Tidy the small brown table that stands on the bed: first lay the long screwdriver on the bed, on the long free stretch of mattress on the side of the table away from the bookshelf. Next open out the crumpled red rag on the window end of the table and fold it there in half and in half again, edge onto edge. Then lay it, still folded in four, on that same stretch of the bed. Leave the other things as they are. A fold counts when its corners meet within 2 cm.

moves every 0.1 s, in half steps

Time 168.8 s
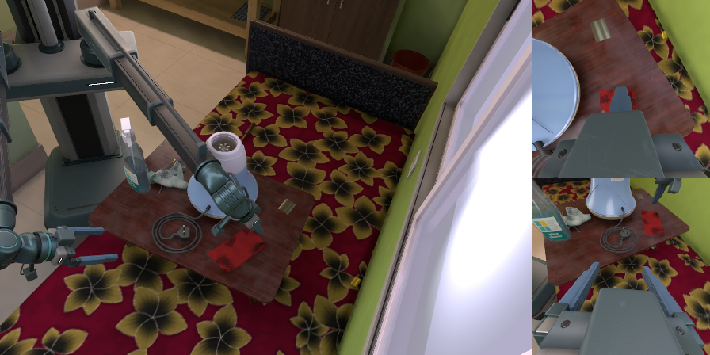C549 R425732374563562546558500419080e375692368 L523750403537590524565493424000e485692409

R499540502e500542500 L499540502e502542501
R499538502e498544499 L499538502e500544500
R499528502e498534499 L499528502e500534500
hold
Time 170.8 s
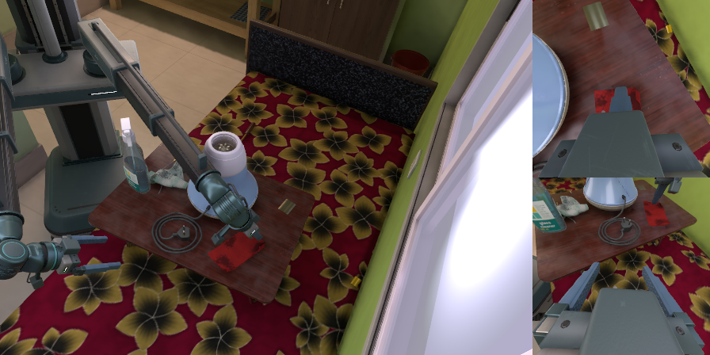C549 R425742374563562546558501419080e375702368 L523759403537590524565493424000e485702409

hold
R497496500
L497496500
hold
R499496502
hold
hold
hold
L499496502
R499496502
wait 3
L499498502
hold
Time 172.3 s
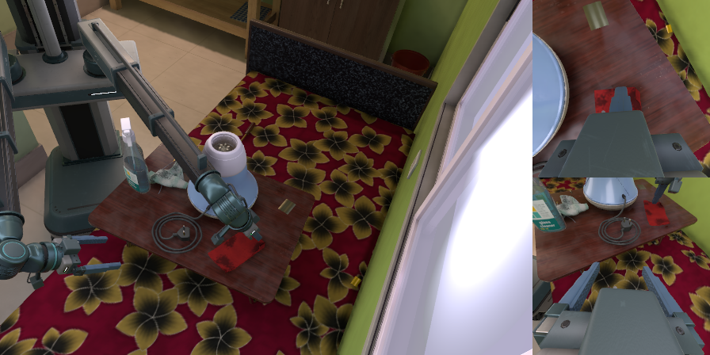C549 R425742374563563546558501419080e375702368 L523759403537590524565493424000e485702409

R499498502
hold
hold
L500498500
R498496499
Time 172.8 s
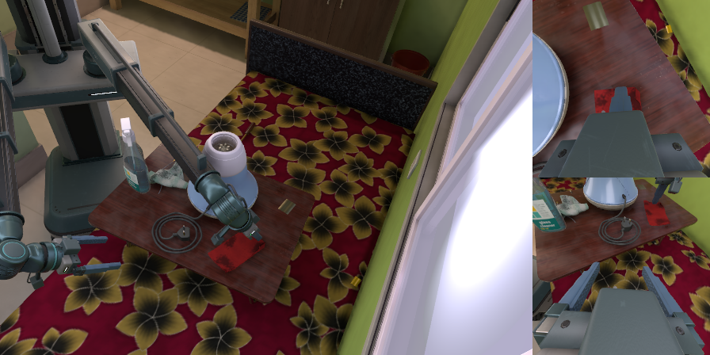C549 R425742374563562546558500419080e375703368 L523759403538590524565493424000e485703409

hold
hold
L500496500500500500500
hold
hold
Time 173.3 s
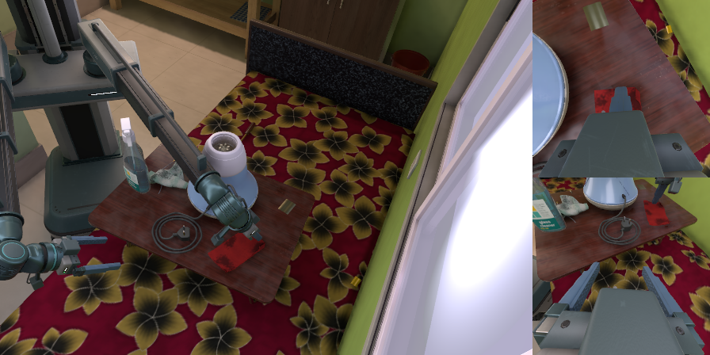C549 R425742374563562546558500419080e374703368 L523759403538589525565494424000e485703408

hold
L499496502500500500500
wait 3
L499496502497500500510
L500498503497500500515
hold
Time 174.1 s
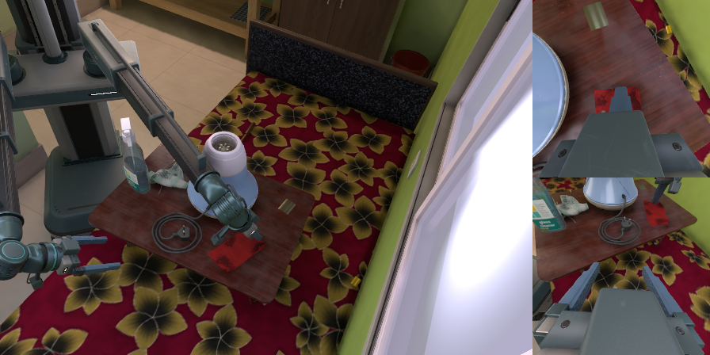C549 R425742374563562546558500419080e374703368 L523759403538589524564493424000e485703409

L502496501500500500523
hold
L499498504500500500515
L499498504
